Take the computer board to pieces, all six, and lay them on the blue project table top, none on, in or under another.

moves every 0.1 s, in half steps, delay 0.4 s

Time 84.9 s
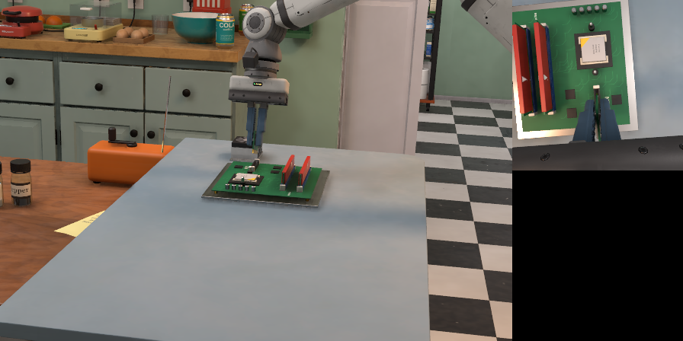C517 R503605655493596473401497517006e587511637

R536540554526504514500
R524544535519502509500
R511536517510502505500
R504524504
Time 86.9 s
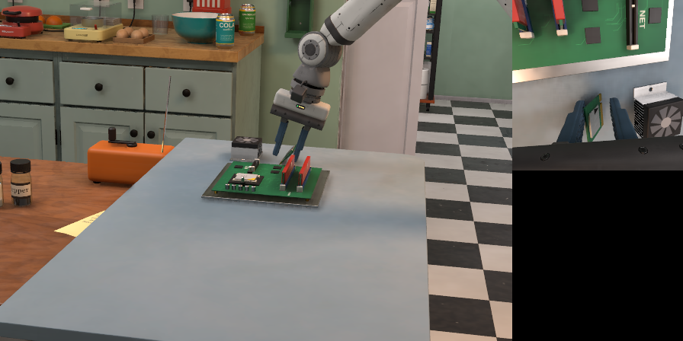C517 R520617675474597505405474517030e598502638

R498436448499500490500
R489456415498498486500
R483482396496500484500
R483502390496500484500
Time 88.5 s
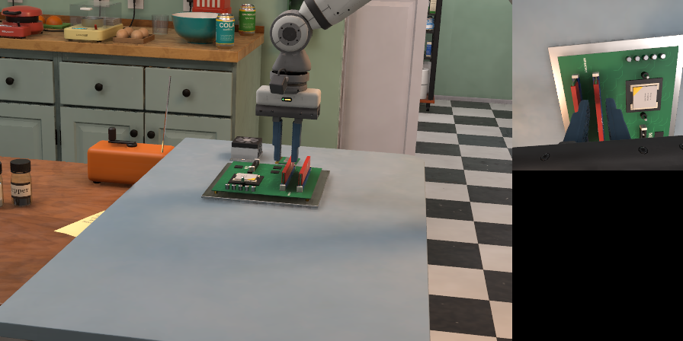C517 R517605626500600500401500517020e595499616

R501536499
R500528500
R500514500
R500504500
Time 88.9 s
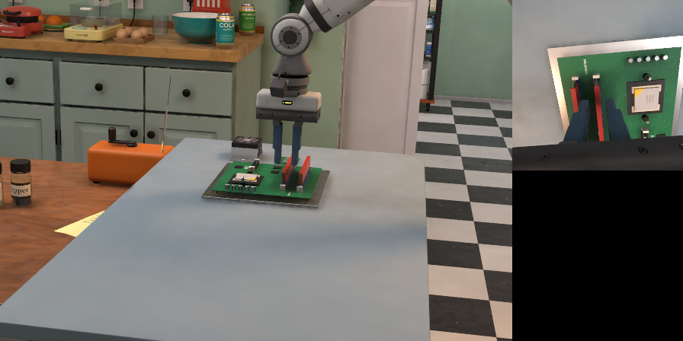C517 R517609625500600500401500517020e594500616

R500500500
R500500500500500500480
hold
hold
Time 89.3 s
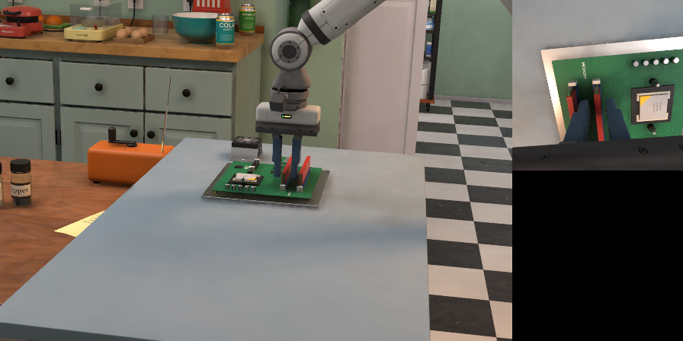C517 R517612625500600500401500517020e592501616

hold
hold
hold
R500498500497500500500
R500494500493500501500
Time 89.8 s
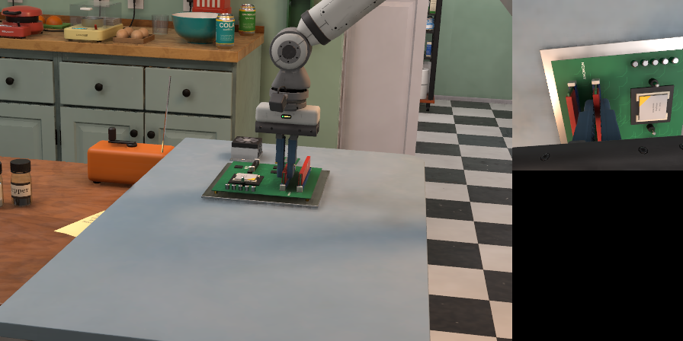C517 R517613625500600500401500517006e592501616

R500488500489500502500
R500484503487500504500
R500484503486500502500
R501484504486500502500
R501482504490500504500
R500480503496500501500
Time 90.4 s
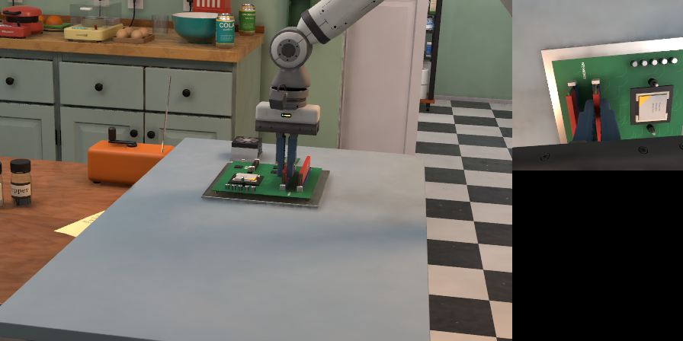C517 R517611626499600494401500517006e593501617

R501478501
R500478500
R501482499
hold
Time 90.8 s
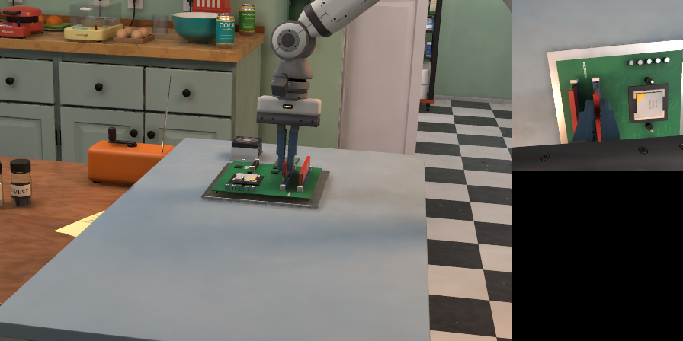C517 R517608626497599486401500517006e595500620

hold
R500500500
hold
R500488500
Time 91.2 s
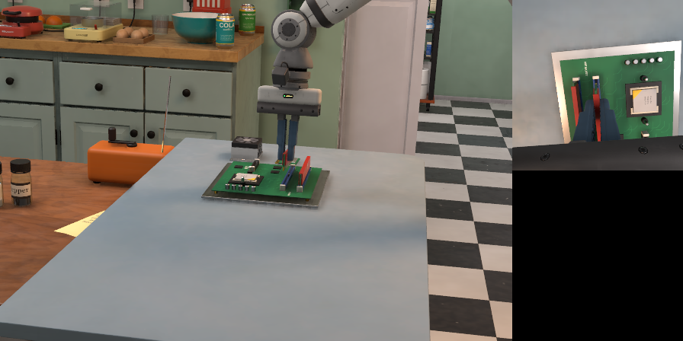C517 R517604626498599487401500517006e596499619

R500470500
R519462496502500496500
R553470489505500487500
R581492482508498479500
R598520477508498473500
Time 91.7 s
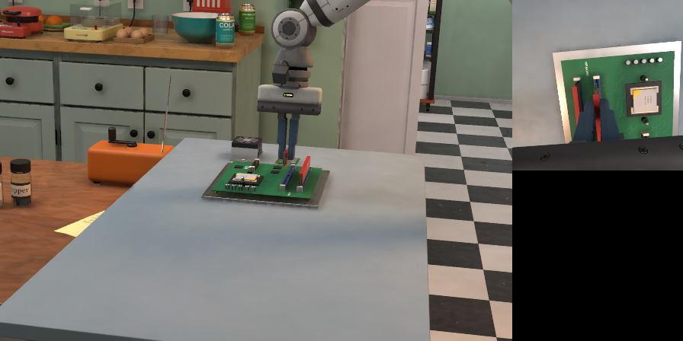C517 R517603626498599486401500517006e597498619

R601542477508498471500
R597554481510498472500
R574558486508498479500
R541558492
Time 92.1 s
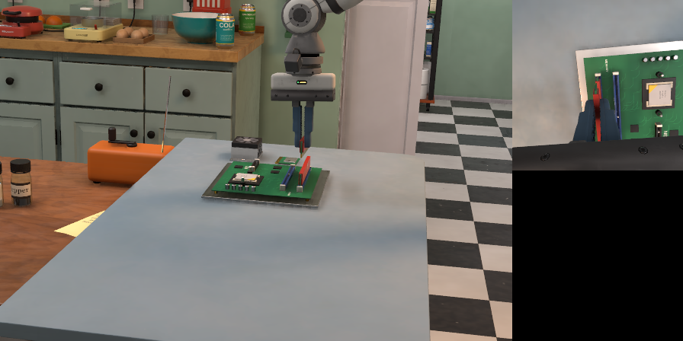C517 R532600623511599491402512516006e604494616

R517550498500500497500
R508534500
R504518502
hold
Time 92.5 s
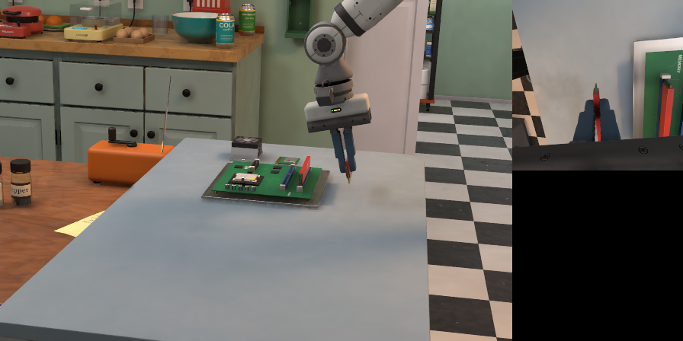C517 R548612620525597497405526516006e602494614

hold
R500500500500500500500
hold
hold
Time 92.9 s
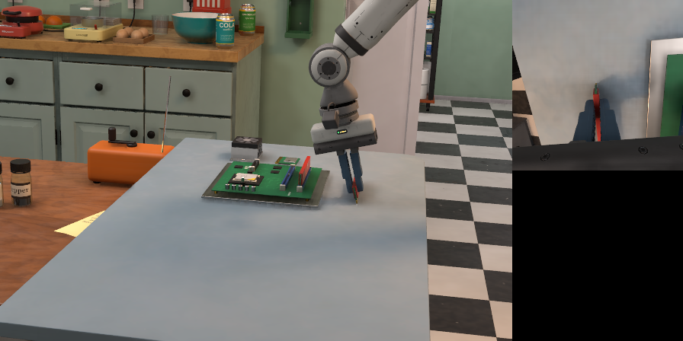C517 R549616620525597496405526516006e600496615

hold
R500500500500500500524
hold
hold
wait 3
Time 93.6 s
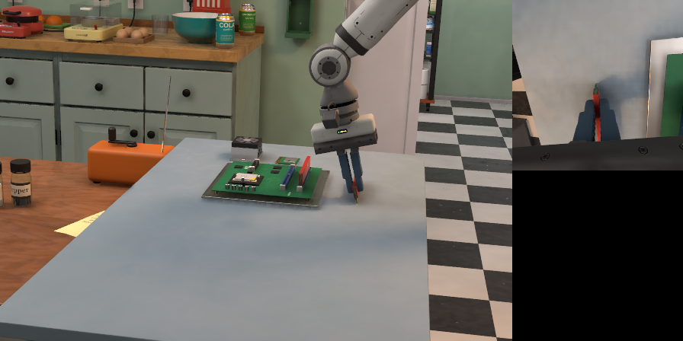C517 R549616620525597496405526516012e600496615

hold
R491502503
R481502504
R480492505501500499500
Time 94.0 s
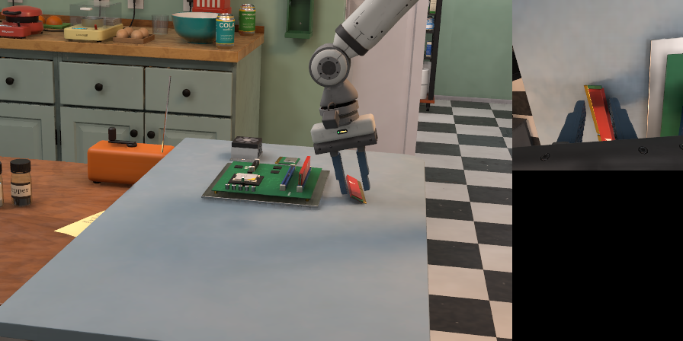C517 R549617620525597496405526516030e600496615

R481474504501500499490
R472456505501500507500
R456446508502500514500
R439456513505500523500
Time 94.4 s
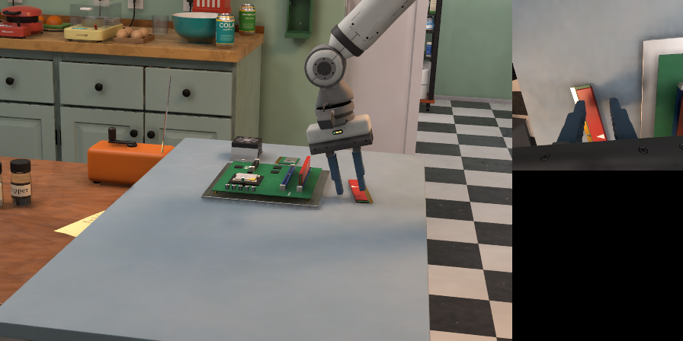C517 R545615621526596496405526516030e598497615

R423472517506500530500
R427488516505500528500
R444498511503500521500
R469500505502500511500
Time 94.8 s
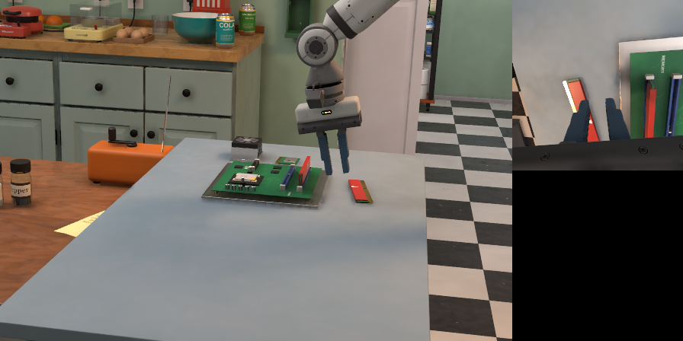C517 R537607622516599498403516517020e602495614

hold
hold
R500500500
hold
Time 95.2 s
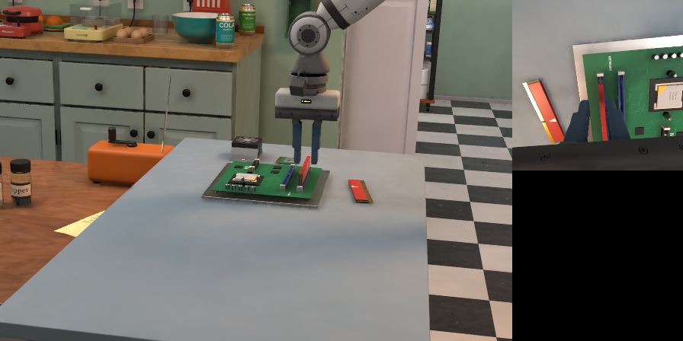C517 R524605624501600501401501517020e601495615

R500506500
R500522500
R499536499
R499536499
R499526499
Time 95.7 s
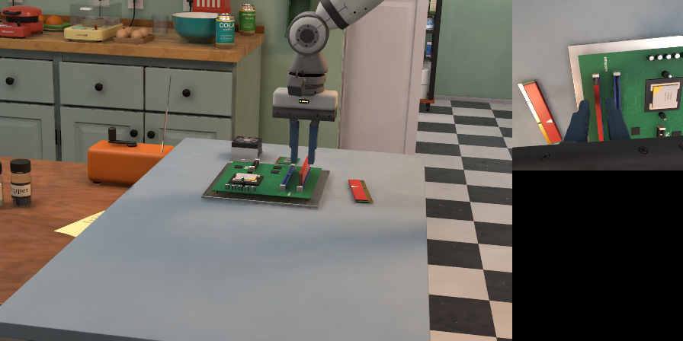C517 R524606624500600501401500517020e600496615

R500512500
R500504500
hold
R500500500500500500480
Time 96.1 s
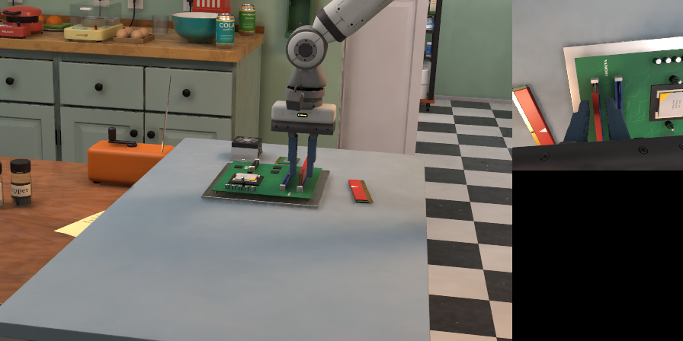C517 R524612624500600501401500517020e597498615

hold
hold
hold
R499498501
hold
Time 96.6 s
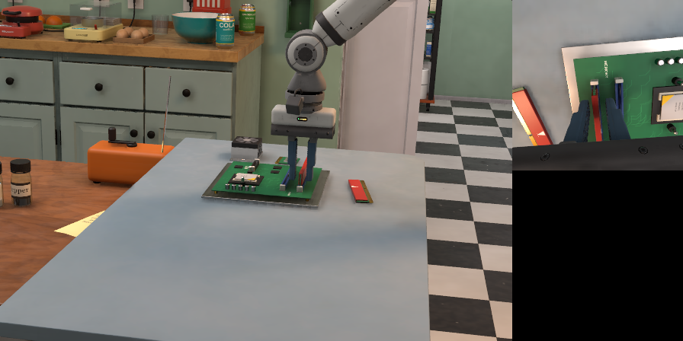C517 R524613624501600501401500517008e596498615

R499496501499500501500
R499492501494500503500
R499488501490500504500
R499484501486500505500
R500482503486500505500
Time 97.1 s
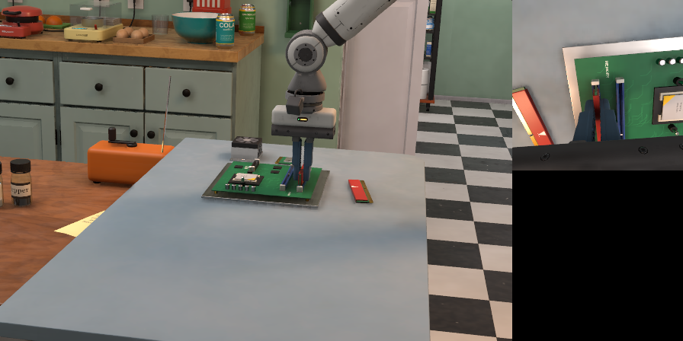C517 R524613624501600500401501517006e596498615

R500482503487500504500
R500482503490500501500
R501480501
R503480500
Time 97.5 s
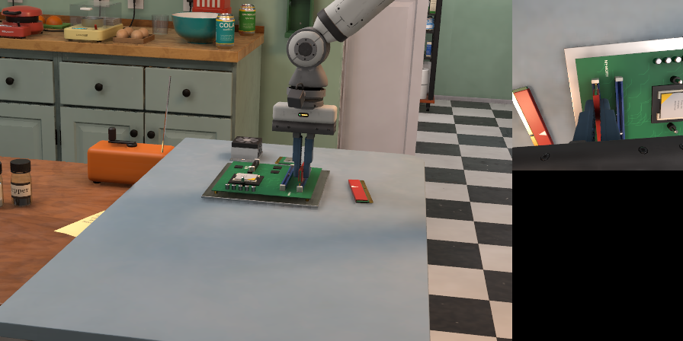C517 R524611624498600492401500517006e598497617

R501480499
R501484499
hold
R500496500
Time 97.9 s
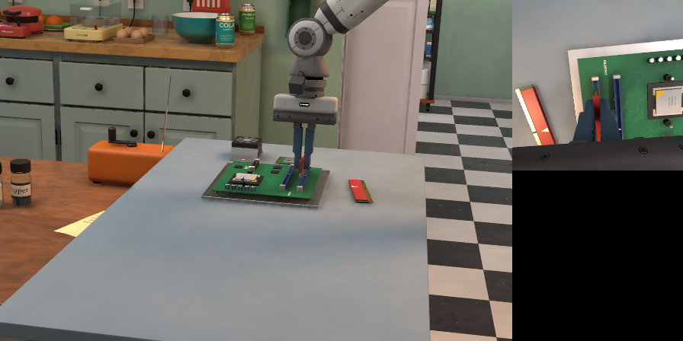C517 R524607625498599487401500517006e600496618

hold
hold
R480492505501500504500
R456486508505500509500
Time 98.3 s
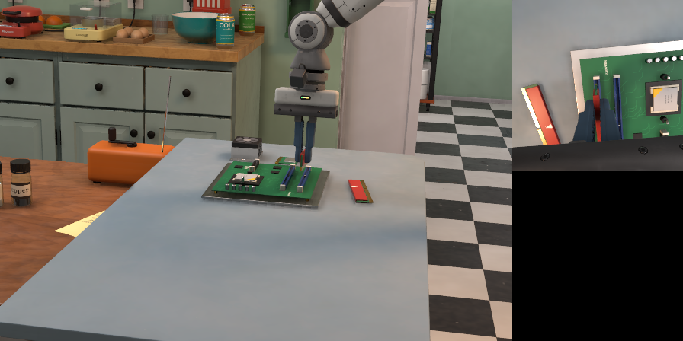C517 R524605625498599487401500517006e601495618

R426488514508500512500
R403496519509500513500
R390506526511502512500
R387514526511502512500
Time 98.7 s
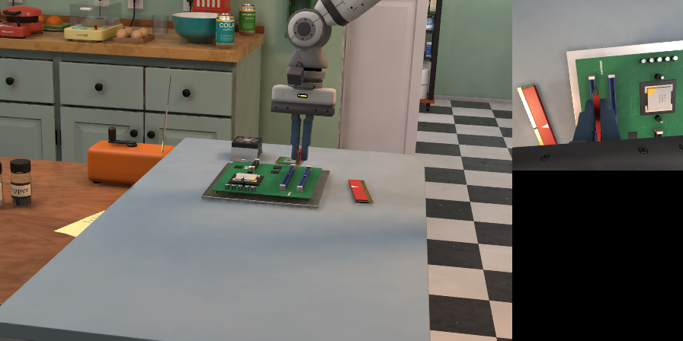C517 R520603625495599489402497517006e600496618

R387516526509500513500
R389518524511500515500
R390522523511502515500
R394528522509502513500
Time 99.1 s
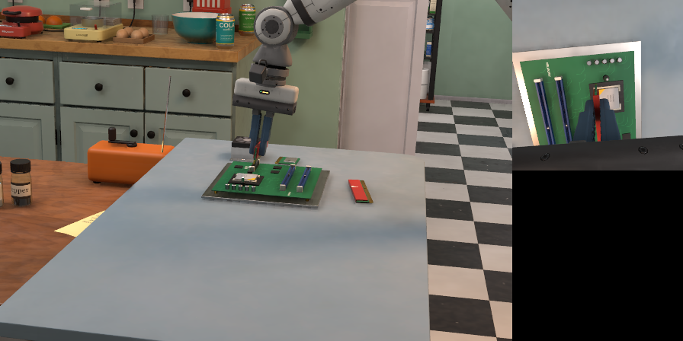C517 R494605631486599497402487517006e587506619

R420538517507500510500
R451542512504500507500
R479534506
R496522504
